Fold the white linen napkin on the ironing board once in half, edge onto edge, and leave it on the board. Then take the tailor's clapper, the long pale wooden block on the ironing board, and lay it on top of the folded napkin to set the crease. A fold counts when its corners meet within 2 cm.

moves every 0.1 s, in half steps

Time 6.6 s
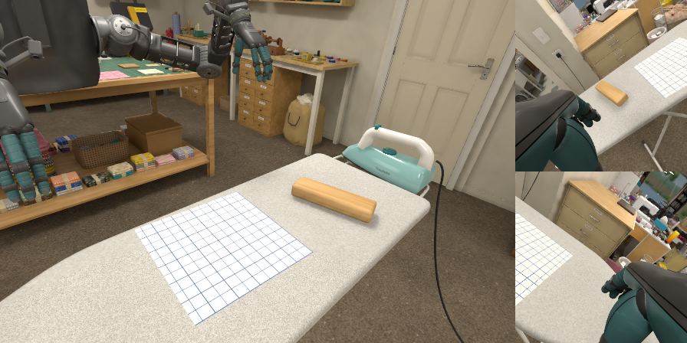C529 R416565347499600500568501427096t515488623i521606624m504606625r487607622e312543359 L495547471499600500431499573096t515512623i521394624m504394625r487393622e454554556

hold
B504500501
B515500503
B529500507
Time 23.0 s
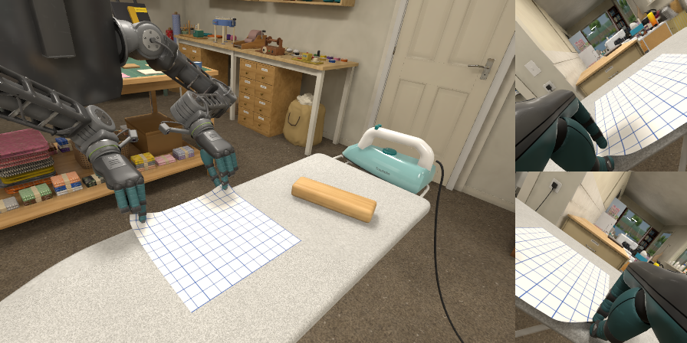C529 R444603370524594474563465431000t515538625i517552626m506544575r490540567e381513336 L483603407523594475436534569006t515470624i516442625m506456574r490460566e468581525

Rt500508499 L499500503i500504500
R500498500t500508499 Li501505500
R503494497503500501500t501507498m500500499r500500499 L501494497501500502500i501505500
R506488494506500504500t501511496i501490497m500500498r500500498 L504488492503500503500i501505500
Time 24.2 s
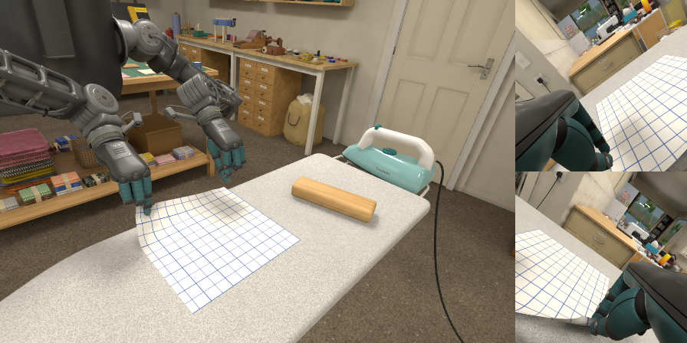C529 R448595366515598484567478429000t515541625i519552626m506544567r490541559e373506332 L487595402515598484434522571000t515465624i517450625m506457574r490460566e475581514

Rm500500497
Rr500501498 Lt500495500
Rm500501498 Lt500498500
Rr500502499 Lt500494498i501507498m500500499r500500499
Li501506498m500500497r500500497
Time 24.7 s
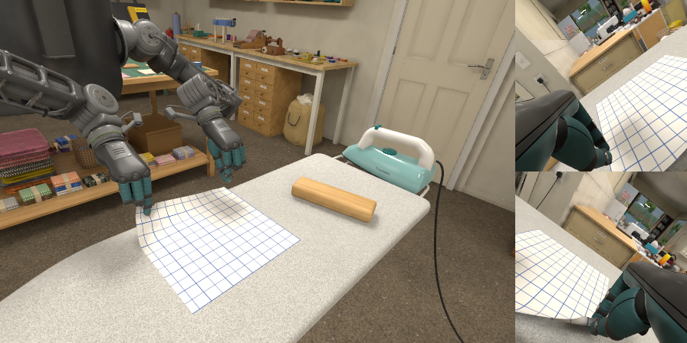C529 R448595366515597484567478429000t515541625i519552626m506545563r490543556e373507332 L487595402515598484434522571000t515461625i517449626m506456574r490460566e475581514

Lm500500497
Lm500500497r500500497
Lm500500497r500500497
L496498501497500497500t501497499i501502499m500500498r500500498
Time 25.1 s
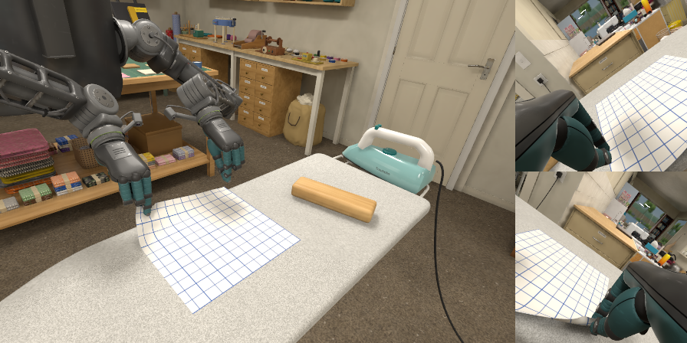C529 R448595366515597484567478429000t515541625i519552626m506545563r490544555e373507332 L487595402515598484434522571000t515460624i517449625m506456570r490459562e475581514

L489498506490500491500t500506500i499492501m500500501r500500501
L482502515485500486500t500516500i498481501m500500504r500500504
L476510523482500483500t500518500i498479500m500500505r500500504
L476516523478500480500m500500502
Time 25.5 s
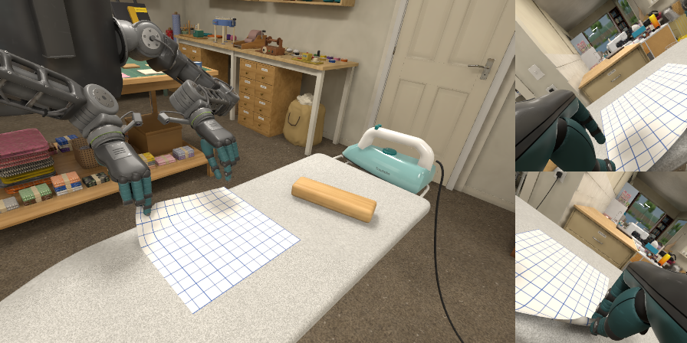C529 R448595366515597484567478429000t515541625i519552626m506545563r490544555e373507332 L483596405526593472437538568017t515476624i515430626m506456574r490460565e471580522

L479522520476500479500m500500501
L482528517476500479500
L487530513478500478500
L492530509478500478500
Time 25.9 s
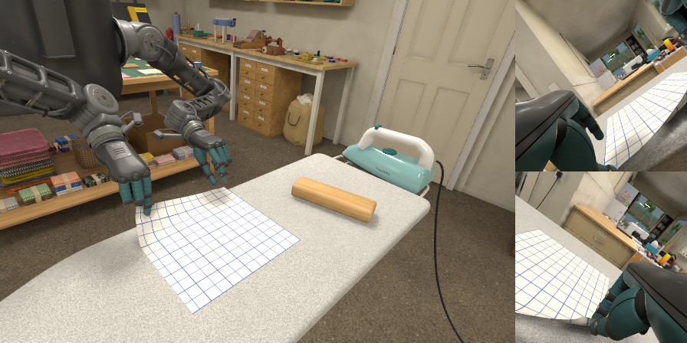C529 R448595366515597484567478429000t515541625i519552626m506545563r490544555e373507332 L480601408540581457445558559023t515479624i515427625m506456574r490459566e463581533

L497530503478500478500
L501524497479500482500
L506518494484500484500
L509510490490500491500
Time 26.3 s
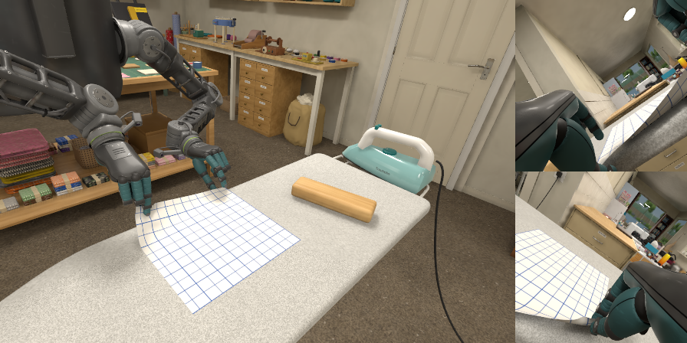C529 R448595366515597484567478429000t515541625i519552626m506545563r490544555e373507332 L481605407548570448452571551023t515479624i515427625m506456574r490459566e454585536

L509502490
L508492493
L507488496503500501500
L505484496506500504500
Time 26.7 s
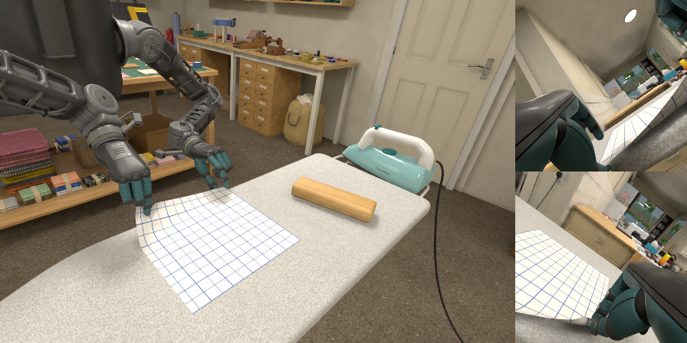C529 R448595366515597484567478429000t515541625i519552626m506545563r490544555e373507332 L482604406549570447452572551023t515480624i515427625m506456574r490459566e454586535

L503482497509500508500
L505484496513500513500
L506490494519500519500
L508494491524500521500e543484473
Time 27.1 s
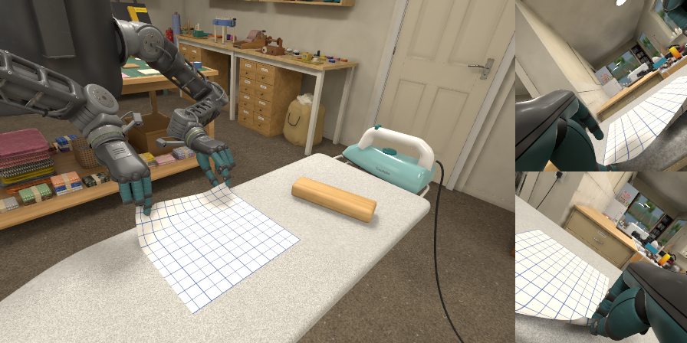C529 R448595366515597484567478429000t515541625i519552626m506545563r490544555e373507332 L483602405541580456445560558023t515480624i515427625m506456574r490459566e460584532

L509498490527500525500
L509500490527500525500
L509504489525500525500
L506504492519500519500
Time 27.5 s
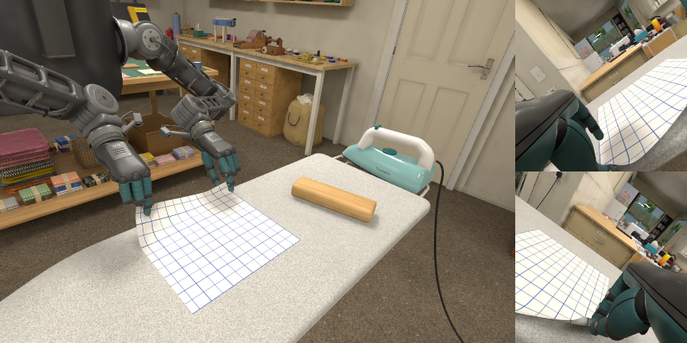C529 R448595366515597484567478429000t515541625i519552626m506545563r490544555e373506332 L485602403526593472437538568023t515480624i515427625m506456574r490459566e468582524

L503500497510500509500
L500500500
hold
hold
hold
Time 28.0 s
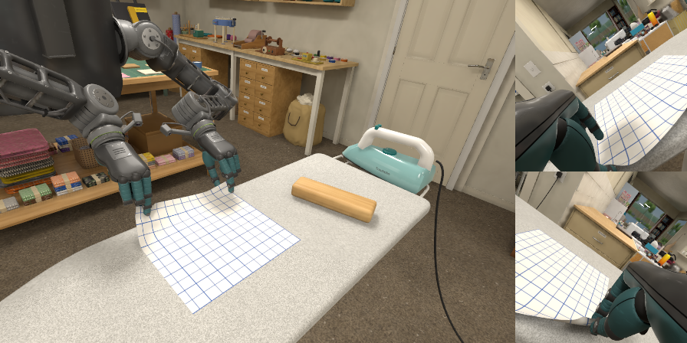C529 R448595366515597484567478429000t515541625i519552626m506545563r490544555e373506332 L485602403523594475436534569023t515480624i515427625m506456574r490459566e469582522

hold
L499500503t500497500i500503500
L497502503t500495500i500505500
L497502503t500495500i500505500
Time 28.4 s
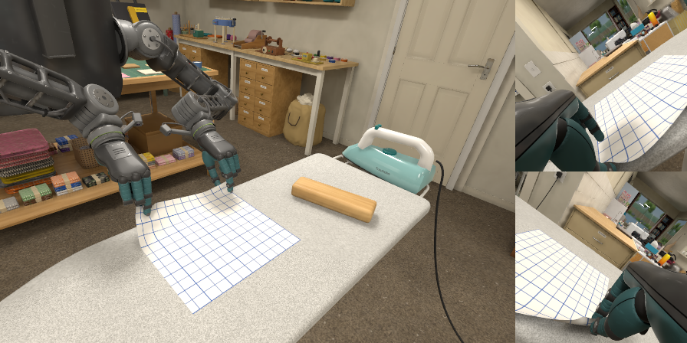C529 R448595366515597484567478429000t515541625i519552626m506545563r490544555e373506332 L484603403524594475436535569018t515476624i515430626m506456574r490459566e469582522

L495502504t500496500i500505500
L496500506t500496500i500505500
L496500506t500496500i500506500
L497502503t500496500i500506500
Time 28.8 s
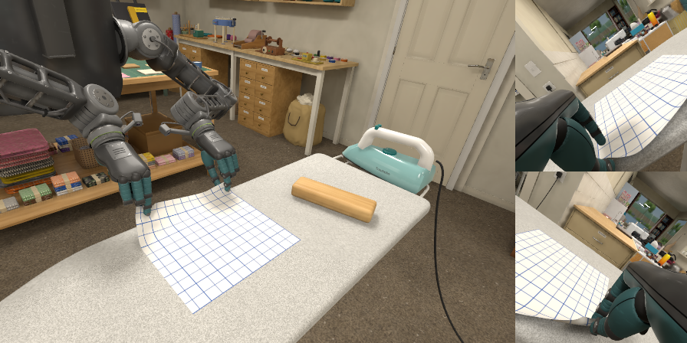C529 R448595366515597484567478429000t515541625i519552626m506545563r490544555e373506332 L484603404524594475436534569011t515472624i515435626m506456574r490459566e469582523

L497502503t500496500i500506500
L497502503t500496500i501506500
L497500503t500496500i501506500
L495500504t500496500i501506500
